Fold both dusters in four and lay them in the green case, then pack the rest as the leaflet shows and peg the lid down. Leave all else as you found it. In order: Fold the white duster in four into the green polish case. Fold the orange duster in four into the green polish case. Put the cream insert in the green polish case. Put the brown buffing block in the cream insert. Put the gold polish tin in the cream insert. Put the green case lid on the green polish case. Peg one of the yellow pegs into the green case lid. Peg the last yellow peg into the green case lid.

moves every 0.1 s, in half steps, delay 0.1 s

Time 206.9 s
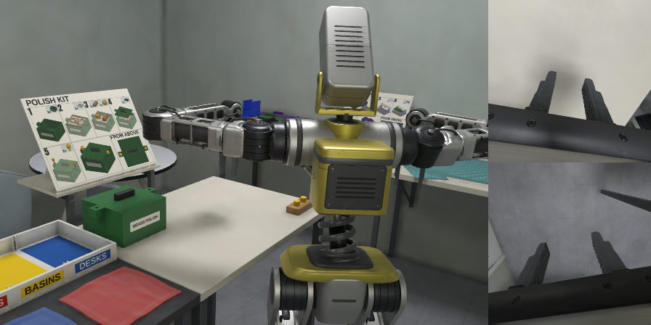C516 R637613606500600500408500539060e696562564 L494616626499600500583501444038e443565575

L585508530
L583508528
L585510524
L583514522
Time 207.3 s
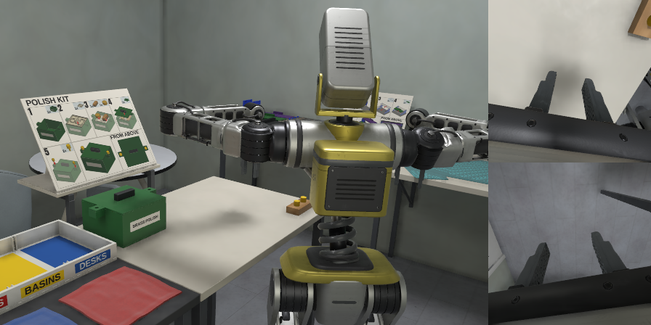C516 R637613606500600500408500539060e696563564 L512618632499600500583501444038e453564592

L578516518
L572516515
L563516512
L559518508
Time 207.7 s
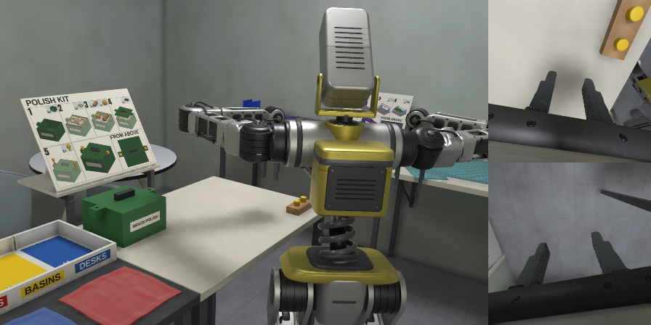C516 R637613606500600500408500539060e696563564 L529622636499600500583501444038e465566604

L555518505e543502530
L550518499
L546520497
L542528496
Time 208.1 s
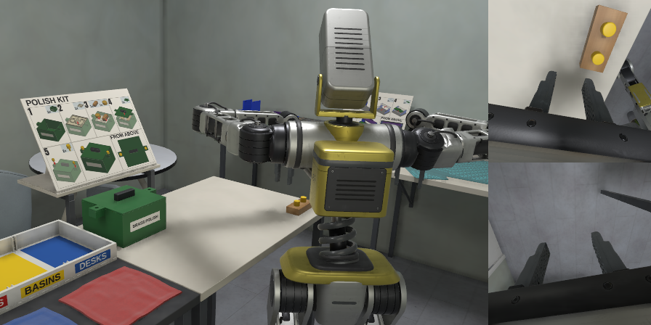C516 R637613606500600500408500539060e696564564 L541625637499600500583501444038e474567610

L538532496
L534532495
L529530493
L522526496
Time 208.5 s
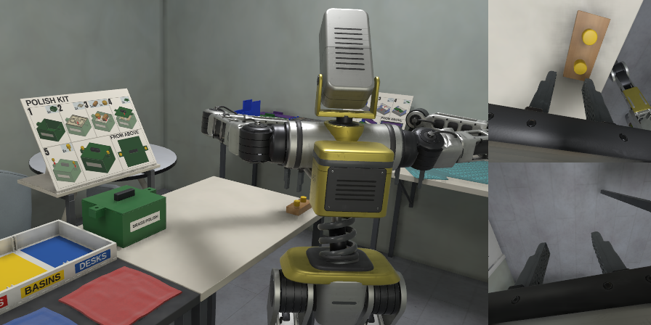C516 R637613606500600500408500539060e696564564 L549632636499600500583501444038e481570614

L512516497
hold
hold
hold
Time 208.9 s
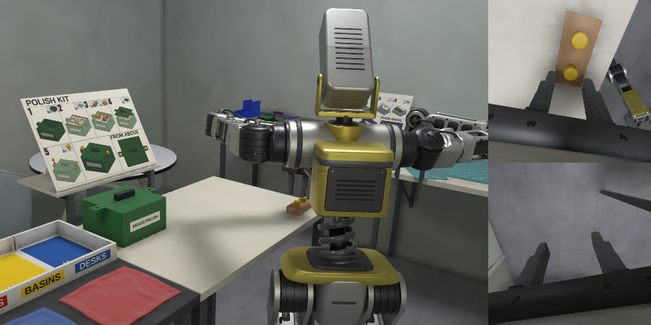C516 R637613606500600500408500539060e696564564 L552635635499600500583501444038e484572615

hold
L500506500498502500503
L502514500
L502522500500500500495
L500526500
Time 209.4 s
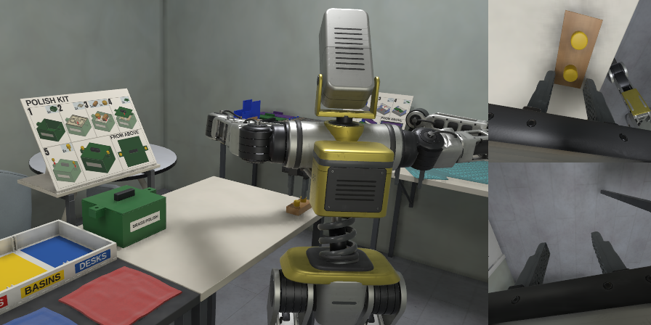C516 R637613606500600500408500539060e696564564 L553637635499600499583500444037e484573615

L500526500
L500524500
L502520500
L502514500
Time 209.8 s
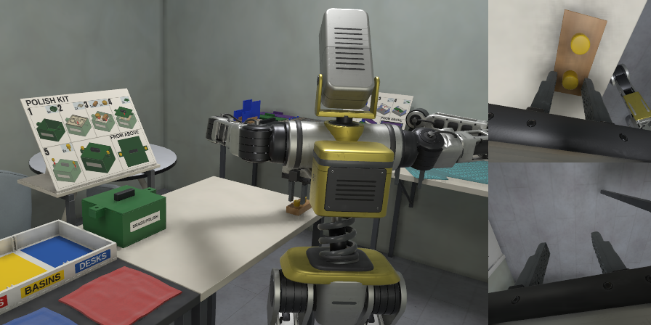C516 R637613606500600500408500539060e696564564 L553643635499600500583500444036e484576615

L500506500
hold
L500500500500500498488
hold
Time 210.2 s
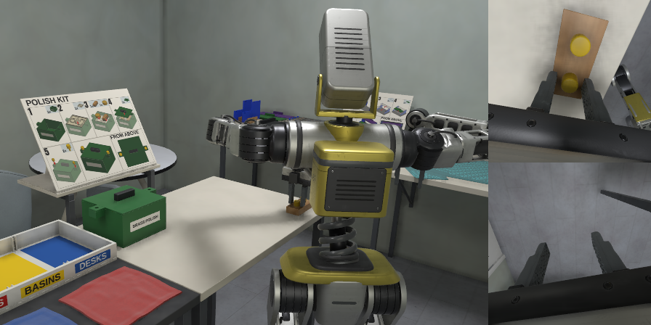C516 R637613606500600500408500539060e696564564 L553644635500600500583500444030e485577615

L500500500
L500500500500502500486
hold
hold
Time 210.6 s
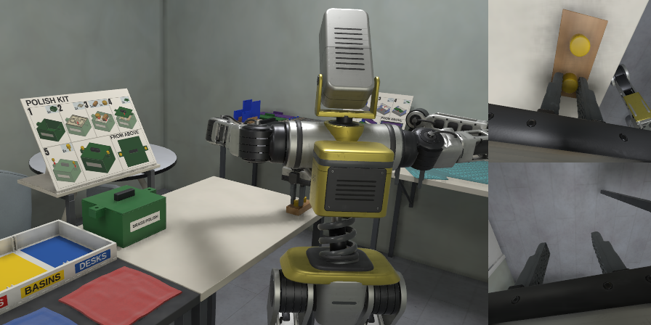C516 R637613606500600500408500539060e696564564 L553644635500600500582499443021e484577615

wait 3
L500496500
L500494500
L500492500
L500490500
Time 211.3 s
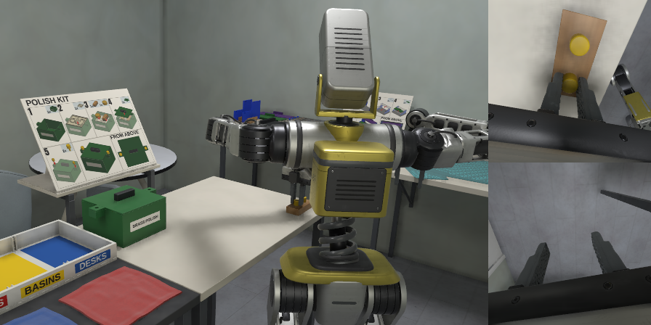C516 R637613606500600500408500539060e696564564 L553643635500600500582500443021e484576615

L500486500
L500482500
L500482502
L500482502
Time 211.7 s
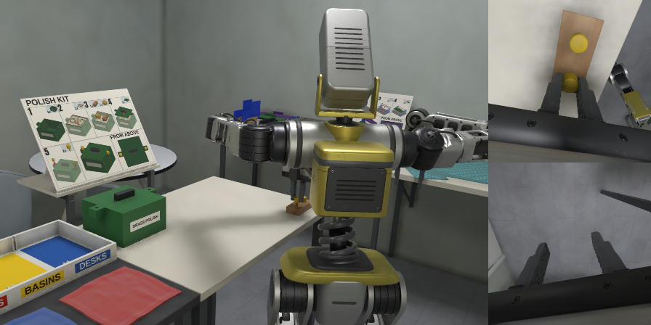C516 R637613606500600500408500539060e696564564 L553640635500600500582500443021e484575615

L500482502
L500480502
L500482500
L500484500
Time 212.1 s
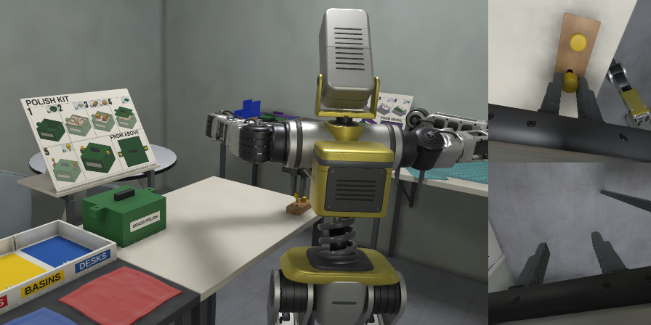C516 R637613606500600500408500539060e696564564 L553636635500600500582500443021e484573615

L500490500
hold
hold
L490488501500498502500
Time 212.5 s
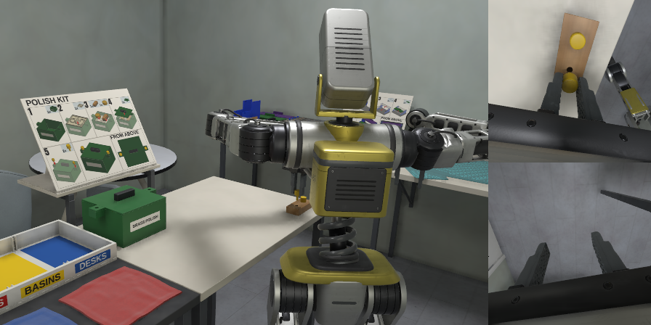C516 R637613606500600500408500539060e696564564 L553634635500600500582499443021e484572615

L480478500
L476472500
L474472503
L468474501
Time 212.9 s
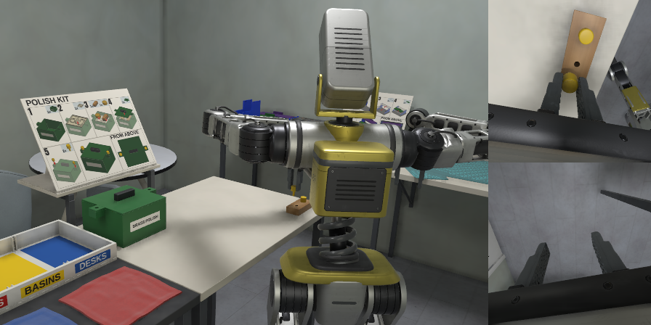C516 R637613606500600500408500539060e696564564 L549630635500600500583500444021e481570614

L464478498
L457480496
L453480495
L449478491
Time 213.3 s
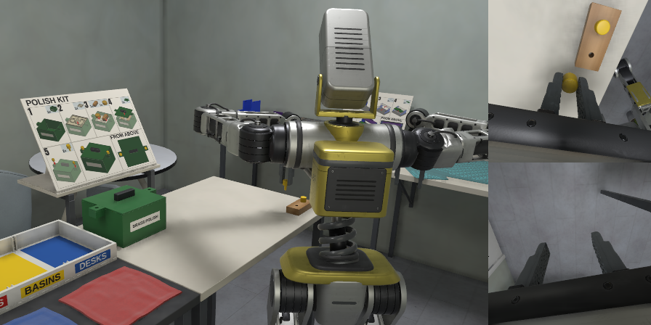C516 R637613606500600500408500539060e696564564 L539624635500600500583500444021e472567609

L443478490e454484466
L437480490
L431482489
L426482487
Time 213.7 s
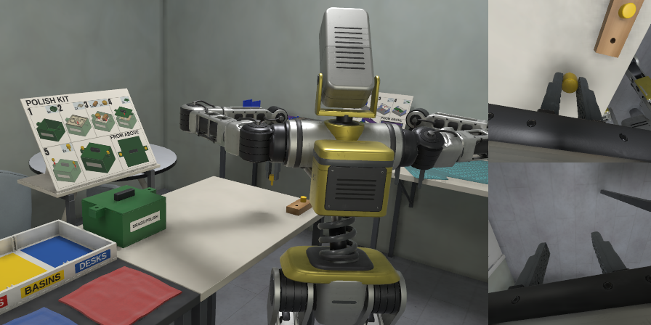C516 R637613606500600500408500539060e696563564 L528620633500600500583500444021e464565603

L424484486
L422484482
L421484478
L419484476
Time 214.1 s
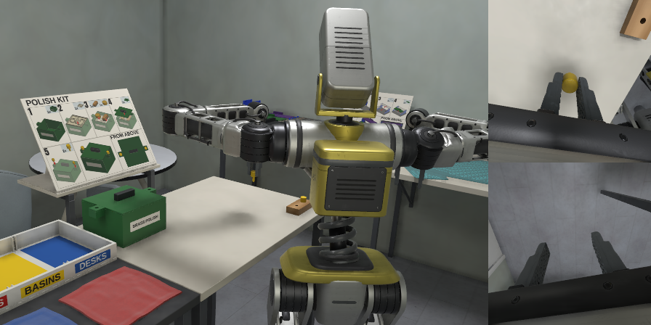C516 R637613606500600500408500539060e696563564 L511617630500600500583500444021e453564592

L419486474
L423484472
L425484469
L426484467
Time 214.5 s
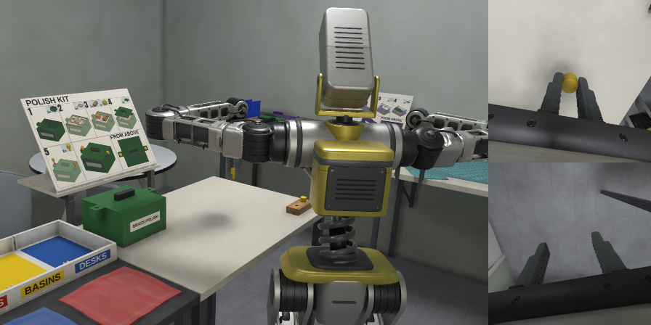C516 R637613606500600500408500539060e696563564 L492613624500600500583500444021e442565573

L428486463
L429486459
L427486455
L427486453
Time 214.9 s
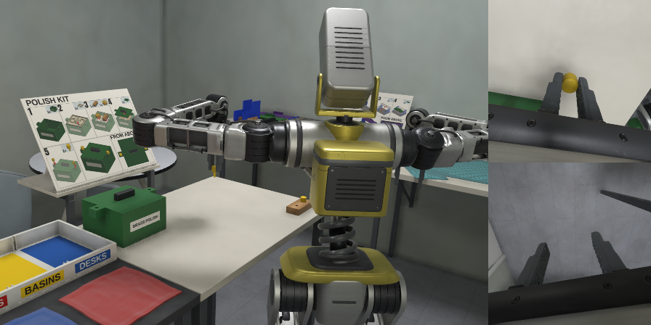C516 R637613606500600500408500539060e696563564 L479610617500600500583500444021e439566560

L425486451
L424488447
L424490445
L428490447
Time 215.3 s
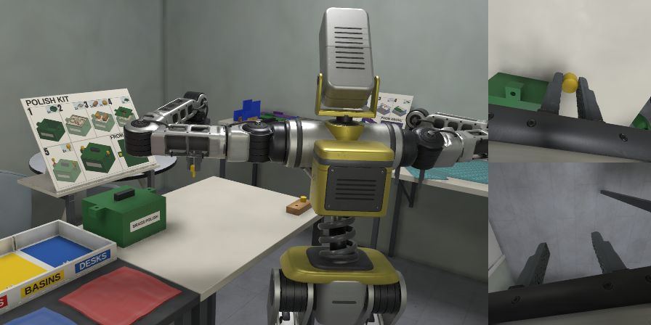C516 R637613606500600500408500539060e696563564 L463607606500600500583500444021e437568543

Re500500502 L430490449e512518437
L432492449
L432496447
L432498447e518494440
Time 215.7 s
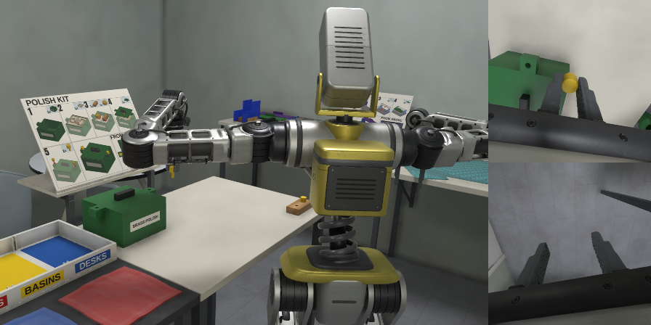C516 R637613606500600500408500539060e696563564 L447606595500600500583500444021e439571528

L434498448e518480444
Re500502500 L436498448e521470450
L438498448e522468456
L438496448e522470460
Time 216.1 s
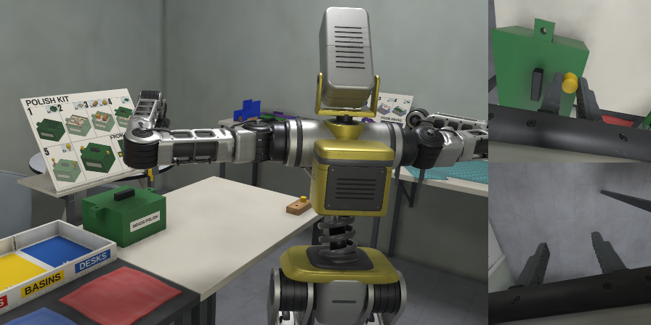C516 R637613606500600500408500539060e696563564 L433605584500600500583500444021e443568516

L438498448e521470466
L439500450e519474470
L441502452
L445506455
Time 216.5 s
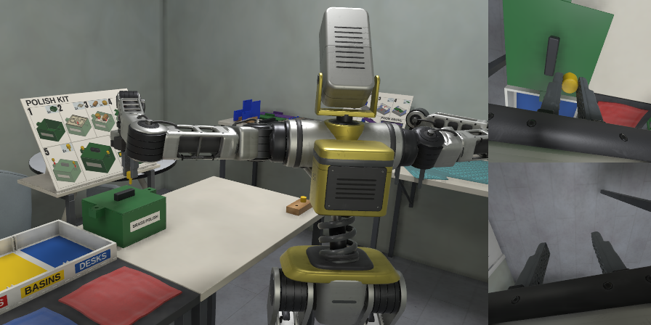C516 R637613606500600500408500539060e696563564 L420605574500600500583500444021e447561509

L450506461
L456506464
L461506468
L465506471
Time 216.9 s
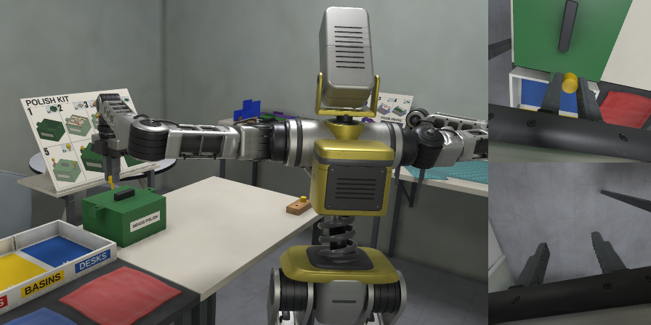C516 R637613606500600500408500539060e696563564 L410606565500600500583500444021e449560506

L471508475
L476516478
L480526482
L482532486
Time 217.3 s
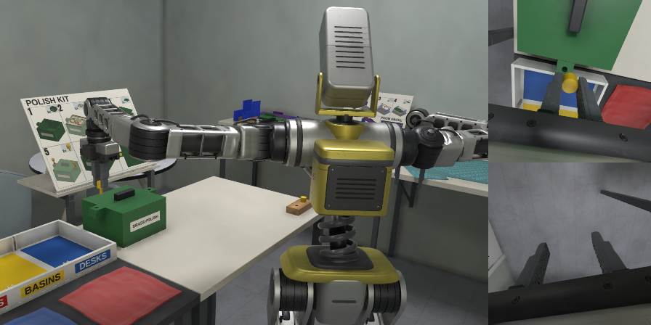C516 R637613606500600500408500539060e696563564 L403609560500600500583500444021e449560505

L485530487e500512498
L491518491
hold
hold
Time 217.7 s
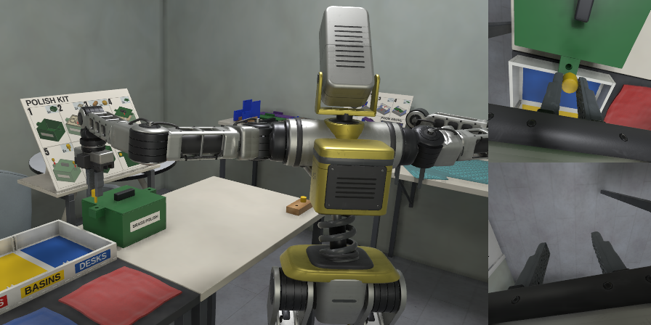C516 R637613606500600500408500539060e696563564 L401614558500600500583500444021e450562505

hold
hold
L500504504
L501510508
L499514506
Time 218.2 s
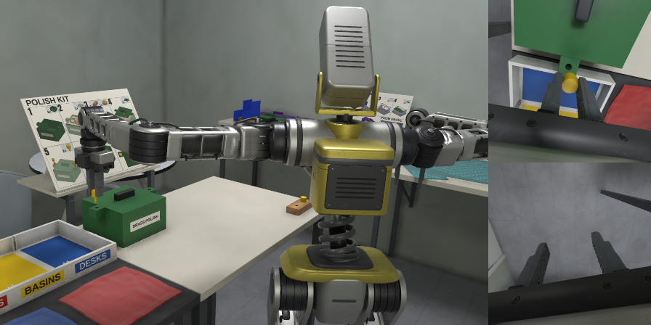C516 R637613606500600500408500539060e696563564 L401614559499600500583500444021e449562505

L500514504
L500510502
L500508502
hold
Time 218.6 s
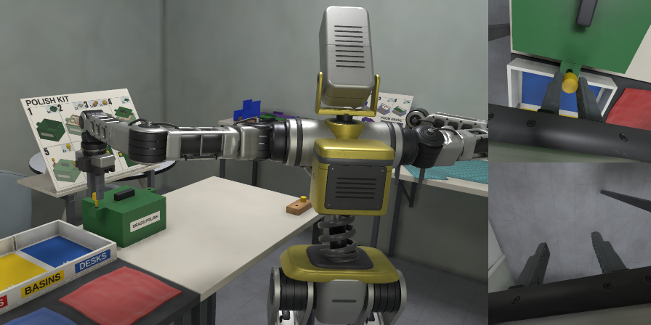C516 R637613606500600500408500539060e696563564 L401617559499600500583500444021e449562506

hold
hold
L500502500
L500504500500498498500
L500508500
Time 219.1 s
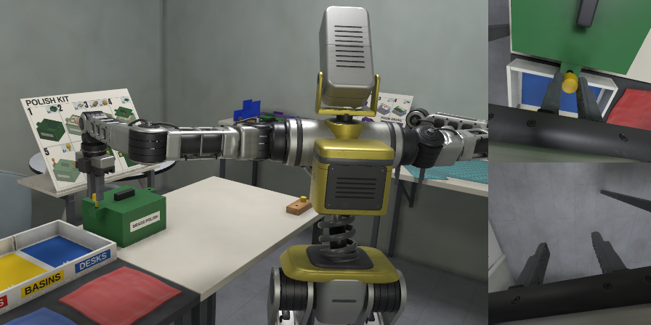C516 R637613606500600500408500539060e696563564 L401618559499600500583500444021e449562506

L500508500500500500500
L500508500
L500508500
L500508500
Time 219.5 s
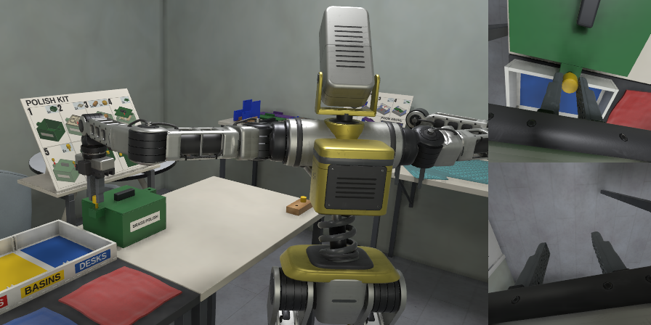C516 R637613606500600500408500539060e696563564 L401619559500600500583500445021e449563506

L500508500
L500510500
L500512500
L500512500
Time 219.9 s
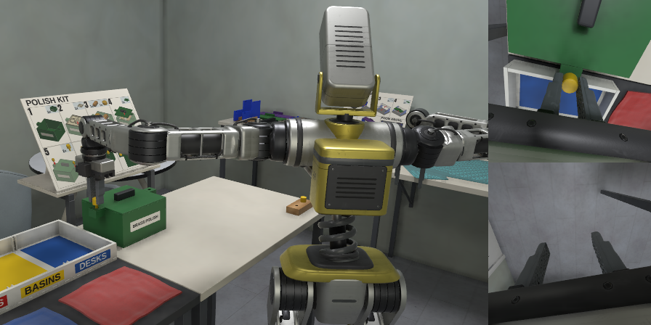C516 R637613606500600500408500539060e696563564 L401621559500600500583500445021e449563506

L498510500
L498512500
L500500500
hold
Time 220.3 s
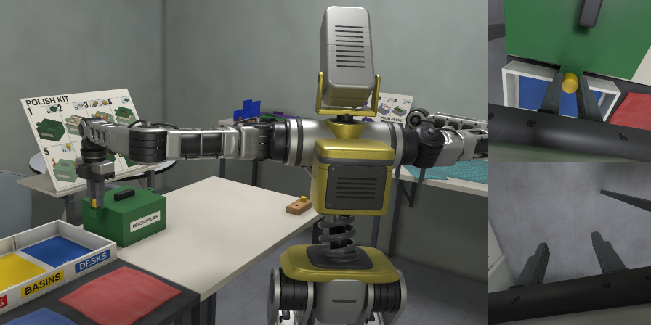C516 R637613606499600500408499539060e696563564 L401622559500600500583500444021e449563506

hold
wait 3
L498500500
L498504500
L498510500
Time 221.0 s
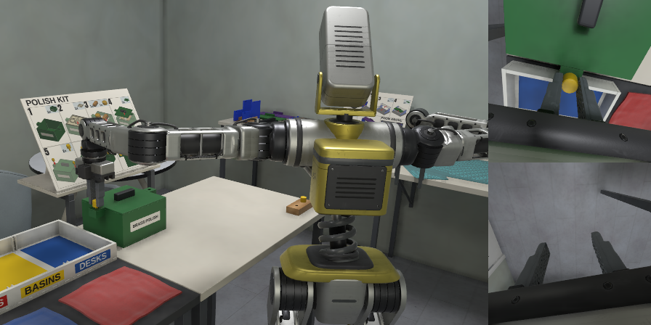C516 R637613606500600500408500539060e696563564 L401622559500600500583500444021e449563506

L500514500
L498516500
hold
hold
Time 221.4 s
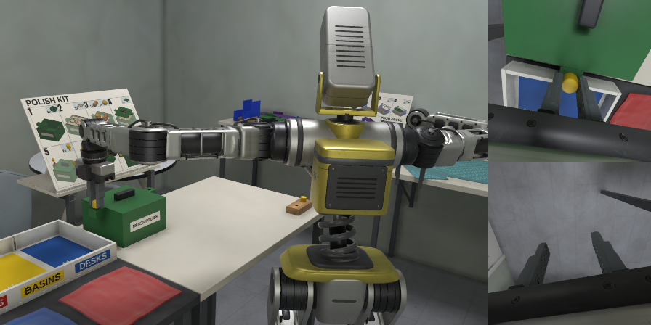C516 R637613606499600500408500539060e696563564 L401623559500600500583500445021e449563506

L500508500
L500510500
L498512500
hold
hold
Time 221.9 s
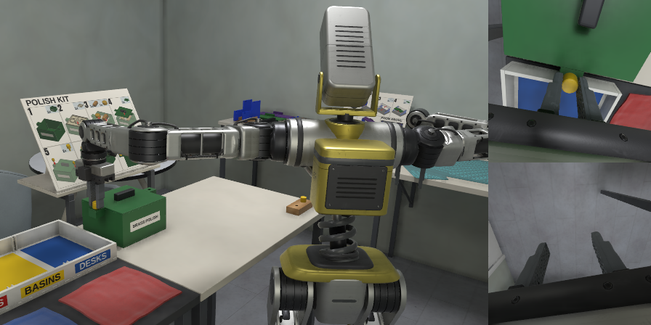C516 R637613606499600500408499539060e696563564 L401623559500600500583500445021e449563506

L498514500
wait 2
L498504500
L500506500
L500508500
hold
